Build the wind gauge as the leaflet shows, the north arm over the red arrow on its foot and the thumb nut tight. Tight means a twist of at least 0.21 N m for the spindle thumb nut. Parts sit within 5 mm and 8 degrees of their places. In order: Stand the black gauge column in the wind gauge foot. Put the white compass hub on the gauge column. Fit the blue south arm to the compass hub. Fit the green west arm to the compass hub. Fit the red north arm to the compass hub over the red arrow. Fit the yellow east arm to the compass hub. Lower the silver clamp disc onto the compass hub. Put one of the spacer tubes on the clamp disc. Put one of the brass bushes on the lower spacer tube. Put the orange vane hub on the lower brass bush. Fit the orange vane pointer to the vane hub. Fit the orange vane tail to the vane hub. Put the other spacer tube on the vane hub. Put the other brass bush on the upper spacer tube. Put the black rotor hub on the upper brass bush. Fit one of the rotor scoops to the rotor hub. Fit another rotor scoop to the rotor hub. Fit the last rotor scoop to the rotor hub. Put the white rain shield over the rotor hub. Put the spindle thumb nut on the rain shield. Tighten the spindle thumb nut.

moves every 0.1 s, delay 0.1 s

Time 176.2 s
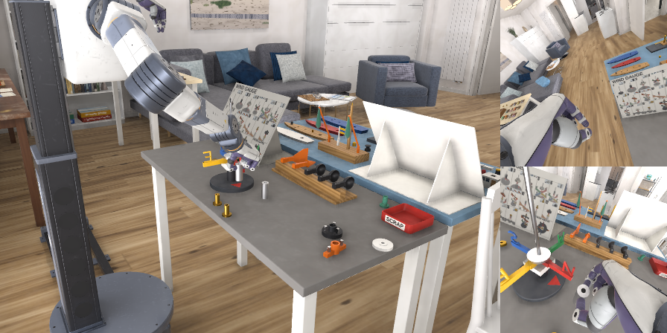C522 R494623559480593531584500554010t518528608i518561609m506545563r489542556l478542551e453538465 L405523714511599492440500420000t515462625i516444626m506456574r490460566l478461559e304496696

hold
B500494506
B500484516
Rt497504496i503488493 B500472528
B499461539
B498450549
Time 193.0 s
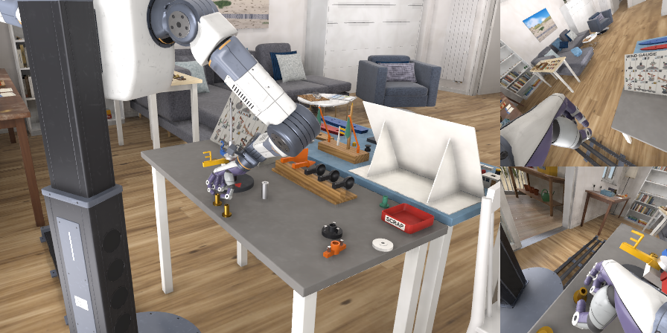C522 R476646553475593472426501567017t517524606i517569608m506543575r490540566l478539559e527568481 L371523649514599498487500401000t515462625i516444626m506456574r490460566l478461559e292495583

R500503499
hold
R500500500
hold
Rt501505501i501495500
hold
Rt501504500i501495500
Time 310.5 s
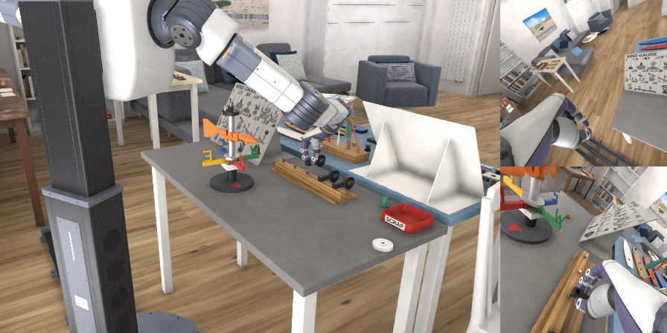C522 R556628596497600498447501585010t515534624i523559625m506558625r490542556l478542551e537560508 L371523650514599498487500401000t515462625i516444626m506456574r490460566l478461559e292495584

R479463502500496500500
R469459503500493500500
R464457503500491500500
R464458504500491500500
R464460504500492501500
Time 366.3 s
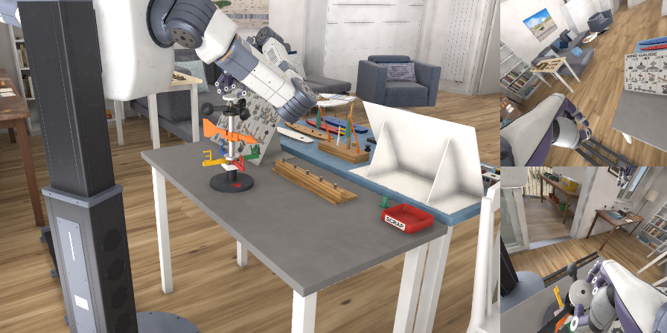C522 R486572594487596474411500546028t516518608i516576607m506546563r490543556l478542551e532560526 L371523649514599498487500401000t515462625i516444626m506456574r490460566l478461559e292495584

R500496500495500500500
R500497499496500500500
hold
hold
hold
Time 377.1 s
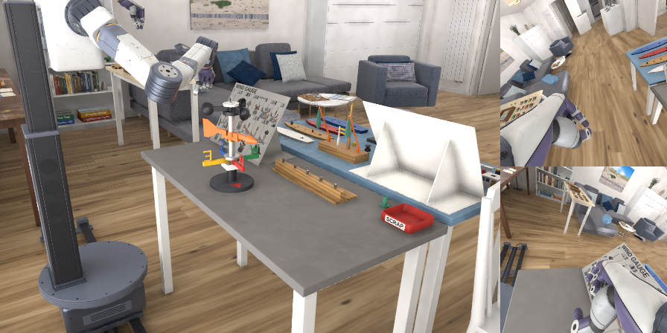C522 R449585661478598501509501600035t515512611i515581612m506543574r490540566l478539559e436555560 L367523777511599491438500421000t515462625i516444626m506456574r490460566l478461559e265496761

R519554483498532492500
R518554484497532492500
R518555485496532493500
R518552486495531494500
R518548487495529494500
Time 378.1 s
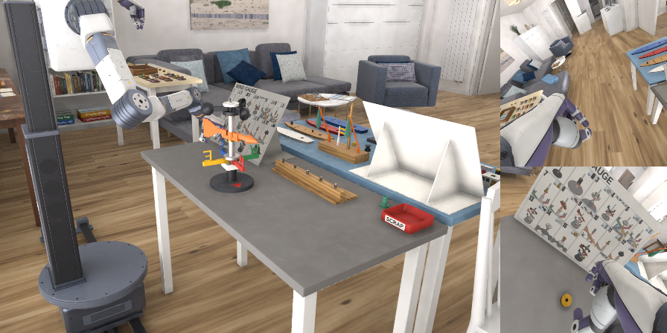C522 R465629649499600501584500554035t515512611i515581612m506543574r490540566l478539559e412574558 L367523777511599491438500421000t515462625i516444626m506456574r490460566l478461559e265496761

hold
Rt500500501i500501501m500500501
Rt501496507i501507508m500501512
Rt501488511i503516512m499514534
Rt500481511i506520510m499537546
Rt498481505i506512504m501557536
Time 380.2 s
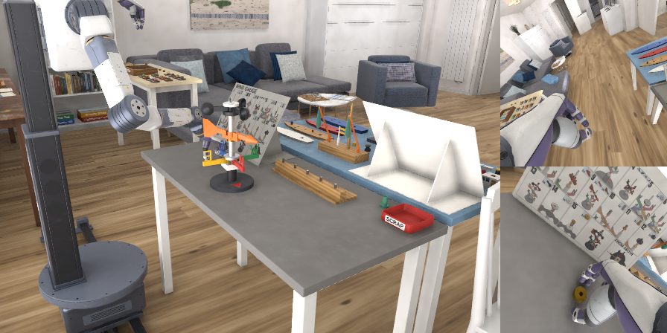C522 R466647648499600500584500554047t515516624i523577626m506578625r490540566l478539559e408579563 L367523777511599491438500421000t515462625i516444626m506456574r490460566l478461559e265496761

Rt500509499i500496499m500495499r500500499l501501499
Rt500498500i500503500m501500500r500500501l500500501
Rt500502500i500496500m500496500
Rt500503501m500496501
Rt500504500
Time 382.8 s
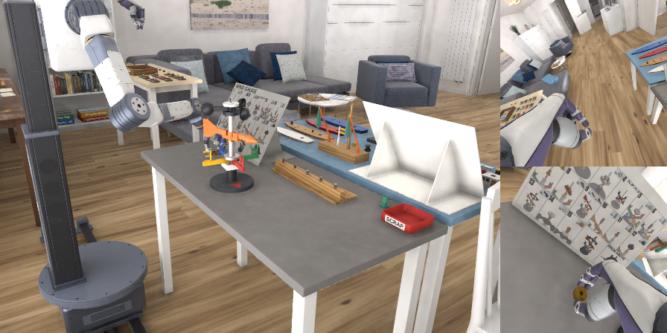C522 R466639648499600499584501554021t516528624i524565626m506563625r490541557l479541552e409578561 L367523777511599491438500421000t515462625i516444626m506456574r490460566l478461559e265496761

R501487499500498500500m500494498r500502499l500501499
R504473496500495500500
R510460492500488500500
R516453488500482500500
R520449487500478500500
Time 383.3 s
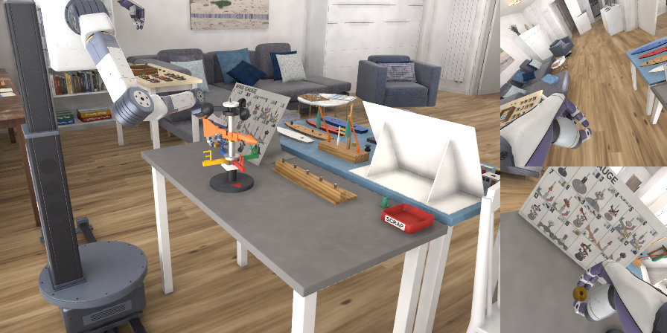C522 R468627646500600499577501563021t516528624i524565626m507564625r490543556l478542550e414572557 L367523777511599491438500421000t515462625i516444626m506456574r490460566l478461559e265496761

R520447486500477500500
R519447486501476501500
R518448486501477501500
R520448486500477500500
R521449486500477500500
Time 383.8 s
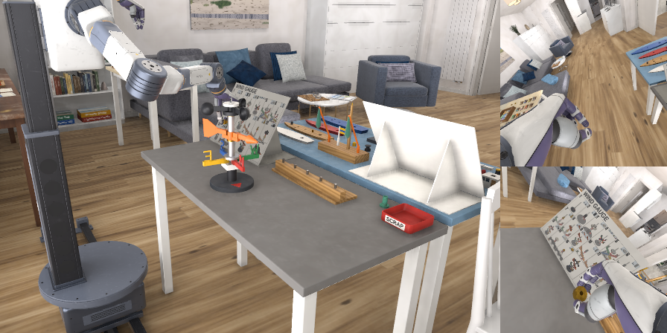C522 R478601639500600499546500589021t516528624i524565626m507564625r490543556l478542550e428550546 L367523777511599491438500421000t515462625i516444626m506456574r490460566l478461559e265496761

R520449486500477501500
R520448485500476501500
R518450484500474501500
R516450481500472501500
R512457478500470501500
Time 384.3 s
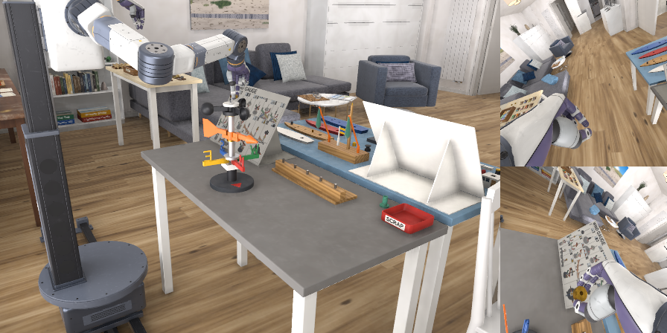C522 R488575631500600499504501600021t516528624i524565626m507564625r490543556l478542550e436538546 L367523777511599491438500421000t515462625i516444626m506456574r490460566l478461559e265496761

R509465477500469501500
R506475475500469501500
R502483474499469501500
R499489471498469501500
R496494470498469501500e508490507
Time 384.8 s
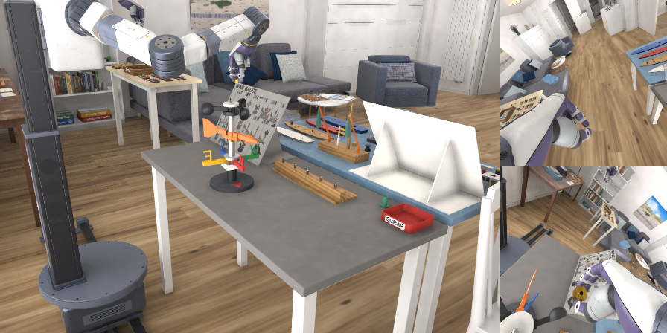C522 R491560618500600500452500588021t516528624i524565626m507564625r490543556l478542550e443534554 L367523777511599491438500421000t515462625i516444626m506456574r490460566l478461559e265496761

R494498470499469501500e505484500
R493500469498469501500e504478496
R493501471498471501500e502477494
R494501473498473501500e502471493
R494504476499475500500e500470491
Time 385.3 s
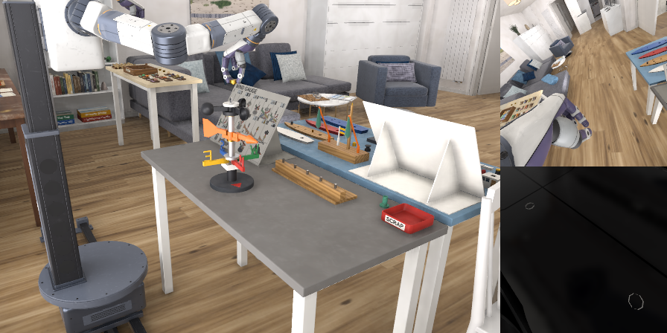C522 R488559603500600498414501551021t516528624i524565626m507564625r490543556l478542550e445526553 L367523777511599491438500421000t515462625i516444626m506456574r490460566l478461559e265496761

R494510477499477500500e499474492
R495517481499481501500e498485495
R497519489499489501500
R499517497
hold
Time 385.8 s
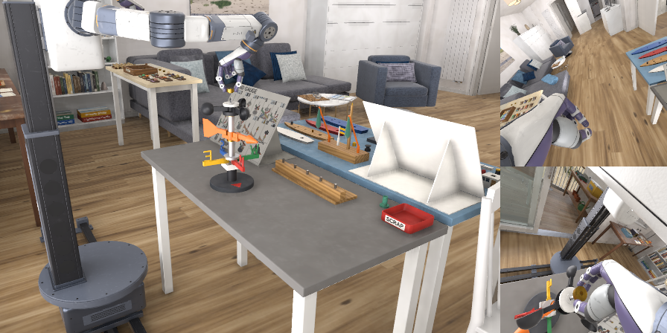C522 R486565594500600497402501522021t516528624i524565626m507564625r490543556l478542550e445516550 L367523777511599491438500421000t515462625i516444626m506456574r490460566l478461559e265496761

hold
hold
R499500500
hold
hold
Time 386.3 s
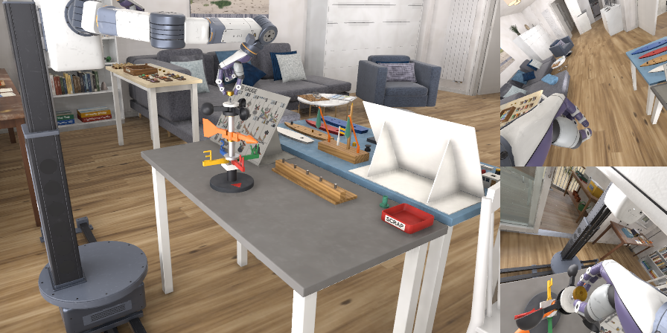C522 R486567595500600496402501522021t516528624i524565626m507564625r490543556l478542550e445516550 L367523777511599491438500421000t515462625i516444626m506456574r490460566l478461559e265496761

hold
R501502500
R502505499500500501500
R502505500t500514496i499492497
R501504500
R500503500
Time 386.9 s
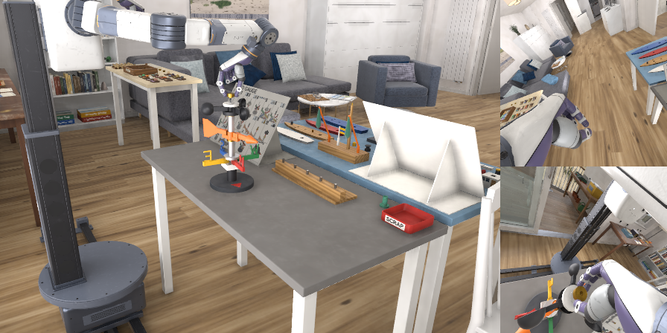C522 R486568595499600496402500522021t515528624i524565625m507564625r490543556l478542550e445517551 L367523777511599491438500421000t515462625i516444626m506456574r490460566l478461559e265496761

R500504499
R500506499
R500508500
R500507500
hold
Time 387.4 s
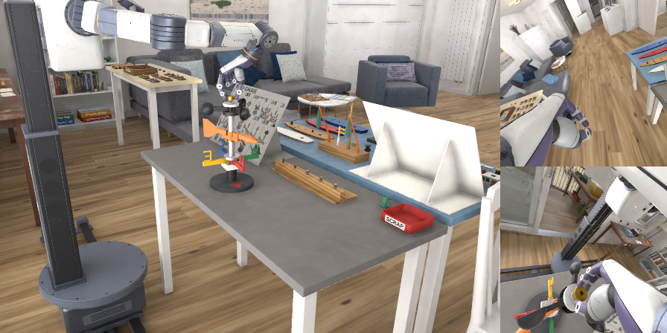C522 R486571595499600496402500522021t514528624i524565625m507564625r490543556l478542550e445518551 L367523777511599491438500421000t515462625i516444626m506456574r490460566l478461559e265496761

R500500499
hold
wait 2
R500500499500502500500
R500500499500516500500t503514496
R500500499500530500500
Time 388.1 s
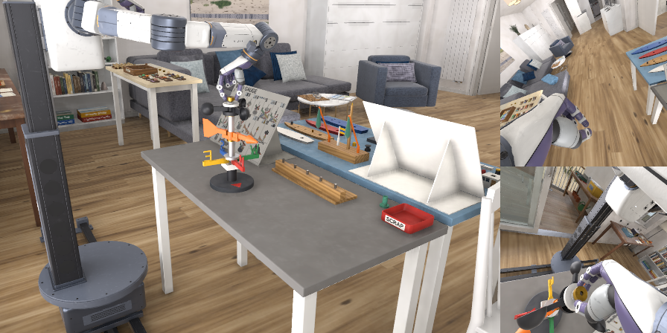C522 R486571595499600496403500523021t514528624i524565625m507564625r490543556l478542550e445518551 L367523777511599491438500421000t515462625i516444626m506456574r490460566l478461559e265496761

R500500498501539500500
R500500498501540500500
R500500498500541500500
R500500498500541500500
R499500498501541500500
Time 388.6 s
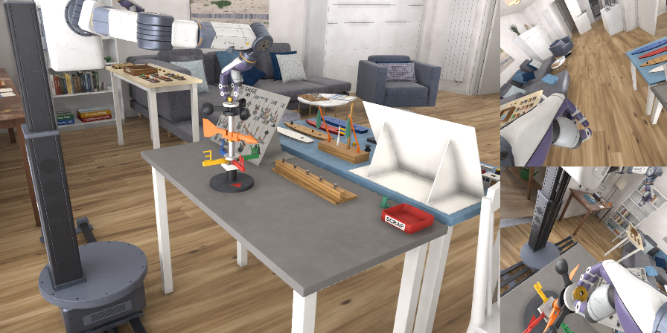C522 R486571594497600498434500575021t514528624i524565625m507564625r490543556l478542550e437516540 L367523777511599491438500421000t515462625i516444626m506456574r490460566l478461559e265496761

R499500498501541500500
R499500498500541500500
R498501498500540500500t504513497i499492498m499492497
R498501498501541500500
R498501498501541500500
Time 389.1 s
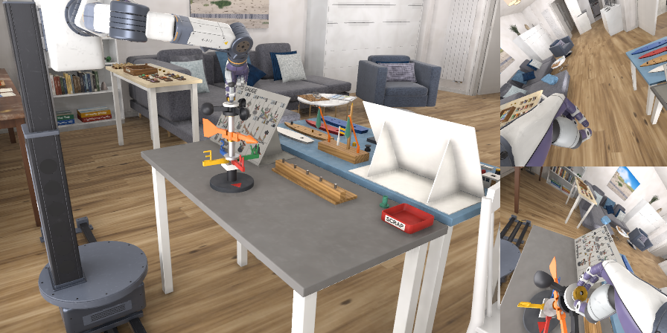C522 R486571594496600500500500600021t515529624i524565625m506564625r490543556l478542550e423510528 L367523777511599491438500421000t515462625i516444626m506456574r490460566l478461559e265496761

R498501498500541500500e475488485
R498501499500540500500
R498501499500538500500
R498501499500535500500
R498501500500534500500
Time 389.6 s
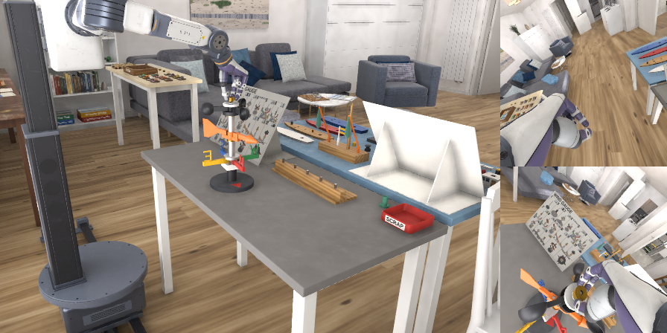C522 R486571594497600503565500576021t516529624i524566625m506564625r490543556l478542550e412503522 L367523777511599491438500421000t515462625i516444626m506456574r490460566l478461559e265496761

R498501500500535500500
R498501500500536500500
R498501500500538500500
R499501501500534499500t501512497m500493498
R499500500500521499500
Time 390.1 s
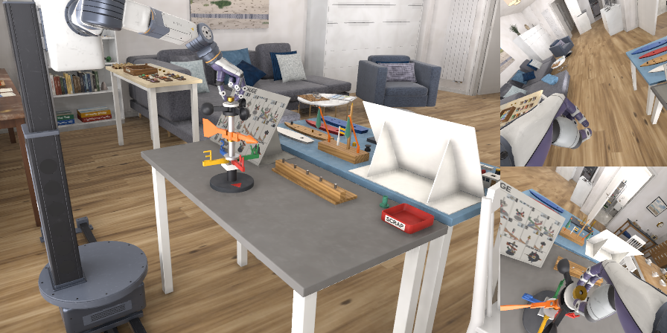C522 R485572594499600504597500524021t516529624i524566625m506564625r490543556l478542550e412503522 L367523777511599491438500421000t515462625i516444626m506456574r490460566l478461559e265496761

hold
R500501500
hold
Rt501511497i499493498m500494498
R500501501498499501500t500505499i500497499m500498499
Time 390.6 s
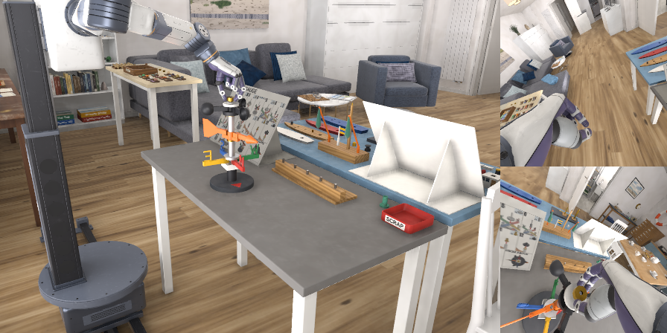C522 R485571594501600504600499506021t516529624i524566625m506564625r490543556l478542550e415504523 L367523777511599491438500421000t515462625i516444626m506456574r490460566l478461559e265496761

R501500502496496501500t500499500i500501500m500501500
R501500502497484501500t500497500i500503500m500503500
R500501501499469501500t500496500i500505500m500505500
R499501500500461500500t500493500i500507500m500509500r500498504l501498502e487494494
R500499500500461499500t500495500i499504500m500509500l500498505
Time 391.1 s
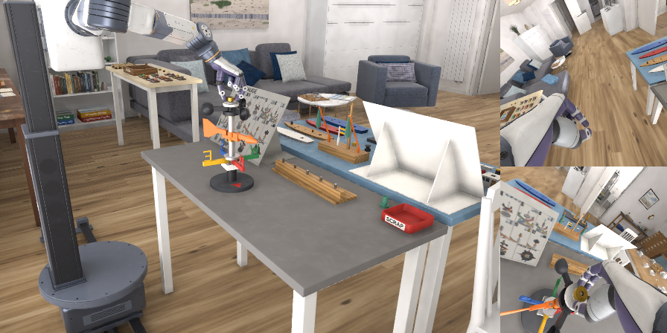C522 R485572594499600500596501528027t516526624i525569625m506567626r490543556l478542550e414503522 L367523777511599491438500421000t515462625i516444626m506456574r490460566l478461559e265496761

R501499500501463499500m500504500r500498507l500499504
R501499499500464500500t499499500l500499506
R501500499500463500500m500498500r500500504
R501500500500462500500r500500502l501499504
R501499501501461500500r500500502
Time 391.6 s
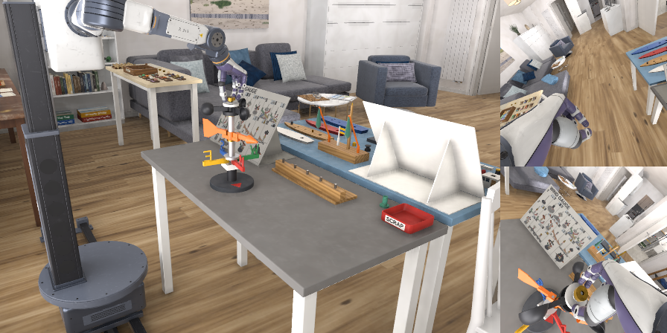C522 R485572594499600499558501581038t515520624i524573625m506574626r490541563l478539558e413503522 L367523777511599491438500421000t515462625i516444626m506456574r490460566l478461559e265496761

R500499501501455500500
R500500501501448500500r500500501
R500501500500444500500
R500500500500442500500e540519531
R501500500499443500500
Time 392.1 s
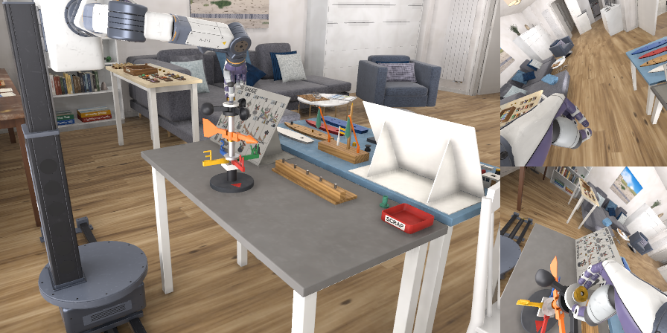C522 R486572594500600500479500598038t515520624i524573625m506573626r490541565l479539560e426512530 L367523777511599491438500421000t515462625i516444626m506456574r490460566l478461559e265496761

R501500500499442500500
R499501500498442500500e534510538
R499500500499445500500
R500499500498463500500
hold
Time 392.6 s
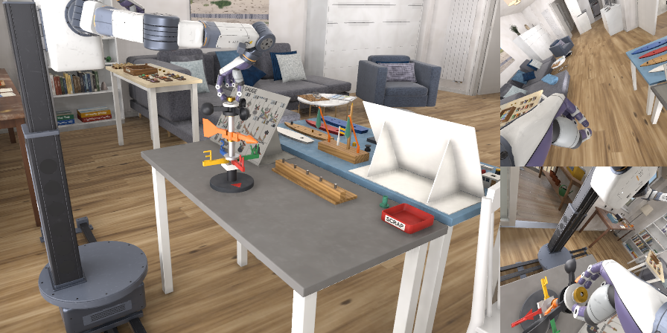C522 R486571594501600501406500535038t515520624i524573625m506573626r490541565l479539560e442517547 L367523777511599491438500421000t515462625i516444626m506456574r490460566l478461559e265496761

hold
R500501498499500500500
hold
hold
R500500501500500500500t500511500i500490500m500489500
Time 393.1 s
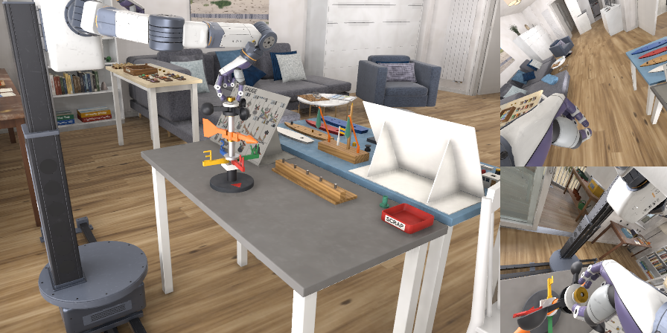C522 R486571594500600500402500522038t515520624i524573625m506573626r490541565l479539560e444518550 L367523777511599491438500421000t515462625i516444626m506456574r490460566l478461559e265496761

Rt500504499i500498500m500498499
Rt500503500i500497500m500497500
Rt500502500i500499500m500498500
Rt501509499i499494499m500493499r500500499l500501499
Rt501515496i499492498m500491497r500500497l500500497
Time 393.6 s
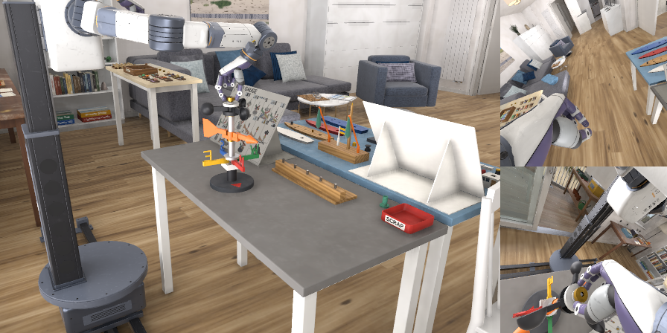C522 R486571594500600500402500522027t515525624i524568625m506567626r490541565l479539560e444518550 L367523777511599491438500421000t515462625i516444626m506456574r490460566l478461559e265496761

Rt502517495i499492498m500492497l501500497
Rt501517495i499493498m500491497r500500497l501500497
Rr500500497l501501497
hold
R499500500500510500500r500500497l500500498
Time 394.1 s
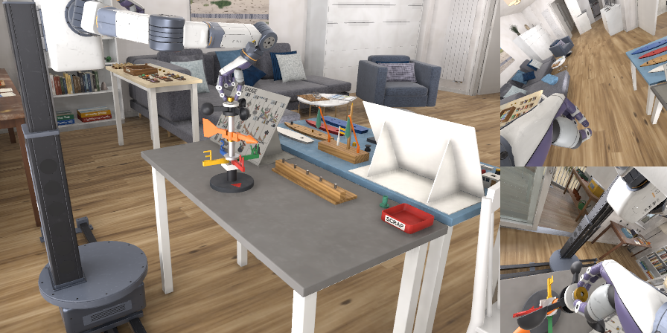C522 R486571594500600500402500522021t515528624i523564625m506565625r490541561l479539555e444518550 L367523777511599491438500421000t515462625i516444626m506456574r490460566l478461559e265496761

R499500500500531500500l500500498
R500500499500549500500r500501497l500500498
R500500499500556500500
R500500499500559499500
R500500500500559499500r499501499l500501499
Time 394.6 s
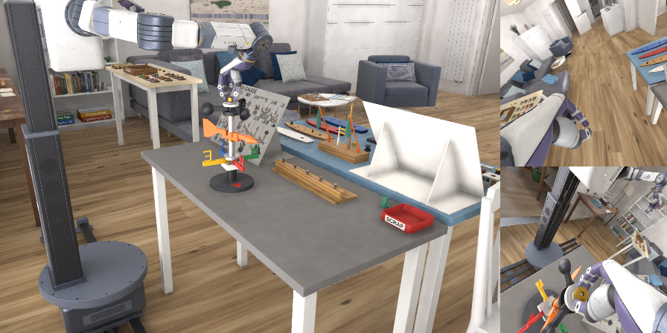C522 R486571594500600499430501571021t515528624i523564625m506565626r491541557l479540552e437516540 L367523777511599491438500421000t515462625i516444626m506456574r490460566l478461559e265496761

R500500500501559499500
R501500499501557499500
R501500499501554499500r500501499l500501499
R501500499500546499500
R501500499500541499500e480489489
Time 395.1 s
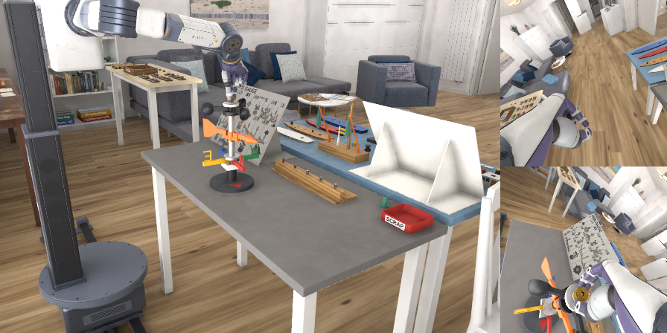C522 R485571594499600499523501597021t515529624i523564625m506565626r490542556l478541551e418506525 L367523777511599491438500421000t515462625i516444626m506456574r490460566l478461559e265496761

R501501499500538499500
R500501499500536499500
R500501499500535500500
R500501499500536500500
R500501499500538500500m499490496
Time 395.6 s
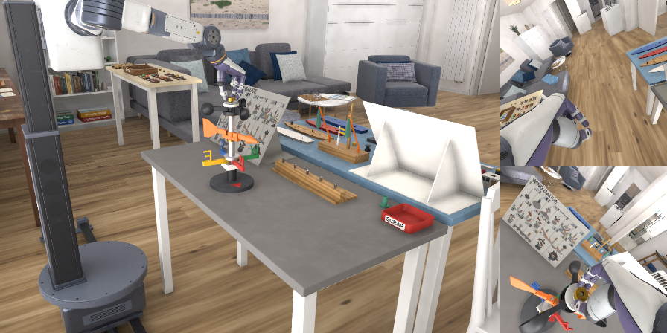C522 R485572595500600500579501562021t515529624i523564625m506565626r490543556l478541551e412502522 L367523777511599491438500421000t515462625i516444626m506456574r490460566l478461559e265496761

R500501499500541500500
R501500498500537500500
R501500498500522500500
R501500498500508500500
hold
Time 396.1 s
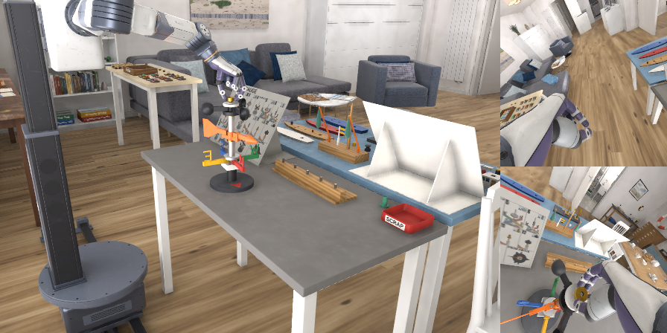C522 R485572595500600500600500507021t516529624i523564625m506565625r490543556l478541551e416505524 L367523777511599491438500421000t515462625i516444626m506456574r490460566l478461559e265496761

hold
R500500498500498500500t500513497i499494499m500492497
R500501499500494500500t500505499i500498500m500497499
R500501499500482501500t500499500i500501500m500501500
R500502499500468501500t500498500i500503500m500503500
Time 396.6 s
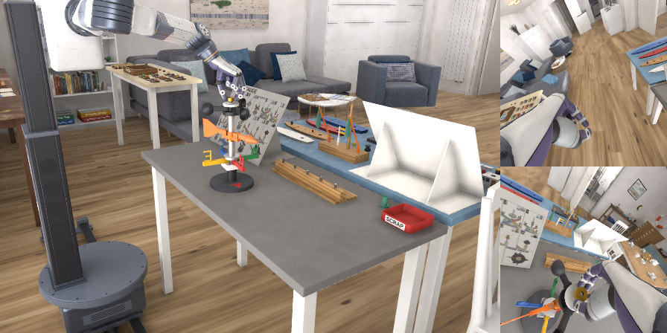C522 R485571595500600500600500509022t516528624i523565625m506565625r490543556l478541551e416505523 L367523777511599491438500421000t515462625i516444626m506456574r490460566l478461559e265496761

R500501499500461501500t499496500i500504500m500505500
R500500499500461500500t498493500i500507500m500507500r500500503l500500502
R501499500501463499500i500507500r500499504l500499503e496500498
R501499500501465499500t499497500i500504500m500503500r500498507l501498506
R501499501501464500500i500501500l500499504
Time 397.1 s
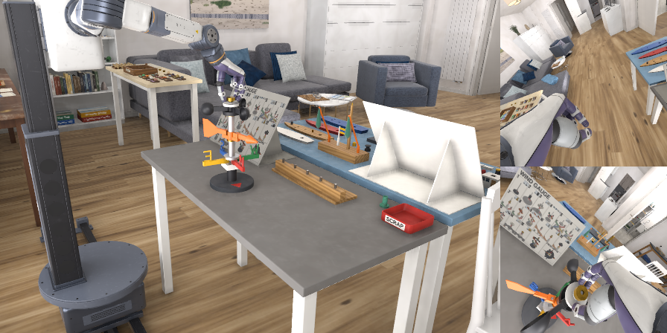C522 R485572594499600499577501564036t515521624i524573625m506573626r490542558l478541552e412502522 L367523777511599491438500421000t515462625i516444626m506456574r490460566l478461559e265496761

R501500500500463500500i500499500r500500503l500500503
R501500500501461500500r500500502l500500502
R501500500500454500500i500499500r500500502
R500500501500447500500
R500500501500443500500r500500502l500500501
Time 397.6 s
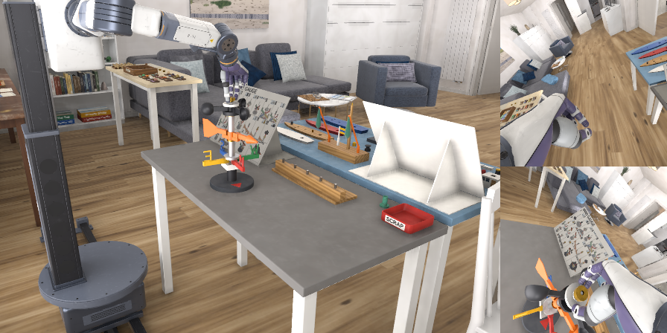C522 R486572594500600499519501598038t515521624i524573625m506573626r490541564l478540558e419507525 L367523777511599491438500421000t515462625i516444626m506456574r490460566l478461559e265496761

R500500501500442500500e539518530
R500500500500442501500
R500500500499442500500l501500501
R500502500498443500500
R501500501498446500500l501499501
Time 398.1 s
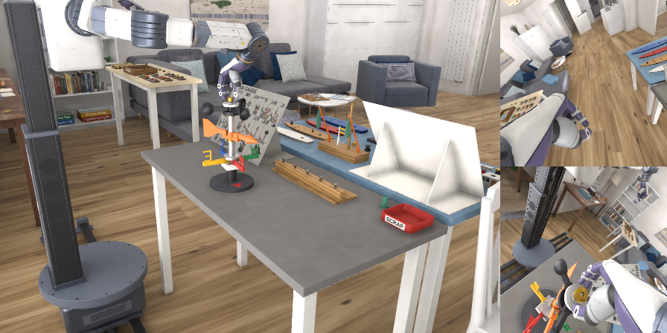C522 R486572594501600501427500568037t515521624i524573625m506573626r490541566l478540559e437516540 L367523777511599491438500421000t515462625i516444626m506456574r490460566l478461559e265496761

R501499501499463500500
R501500500499484500500
R500501498
hold
R500500499499500500500
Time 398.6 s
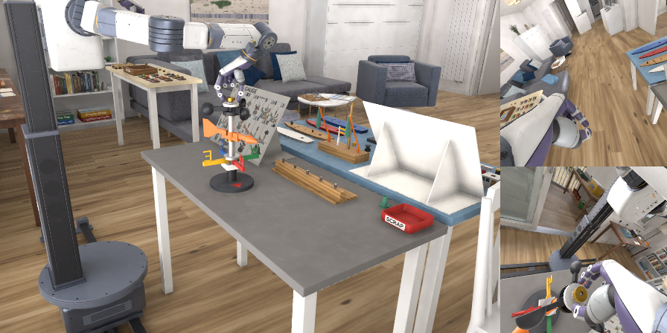C522 R486572595500600501402500522037t515521624i524573625m506573626r490541566l479539560e444519550 L367523777511599491438500421000t515462625i516444626m506456574r490460566l478461559e265496761

hold
hold
Rt500510500i500490500m501489500
Rt500504500i500498500m501498500l500500499
Ri500497500m500497500
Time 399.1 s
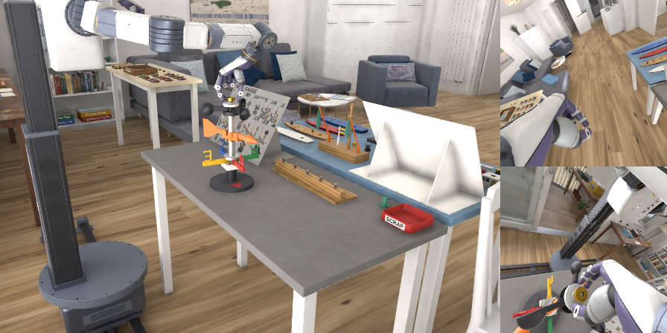C522 R486572594500600500402500522033t515523624i524571625m506571626r490541566l479539560e444519550 L367523777511599491438500421000t515462625i516444626m506456574r490460566l478461559e265496761

Rt500501500i500499500m500498500
Rt501507498i500494499m500493498r500500498
Rt501514496i499492498m500492497r500500497l500500498
Rt501517495i499492497m499491496l501500497
Ri499493498m499492497r500500497
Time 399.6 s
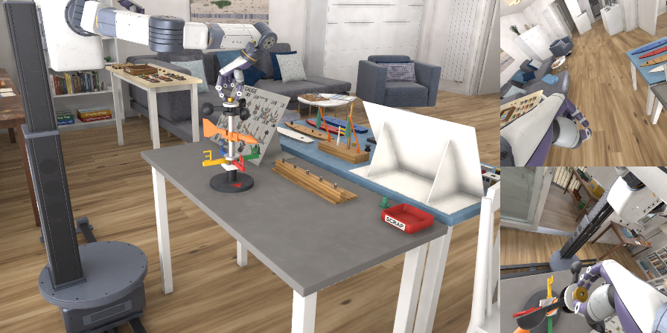C522 R486572594500600500402500522023t515528624i524565625m507566625r490541565l479539559e444519550 L367523777511599491438500421000t515462625i516444626m506456574r490460566l478461559e265496761

Rt501510498i499496499m500495498r500500497l501501497
Rr500500497
R499500500500510500500r500500497l500500498
R500500500500531500500r500500497l500500498
R500500500500549500500
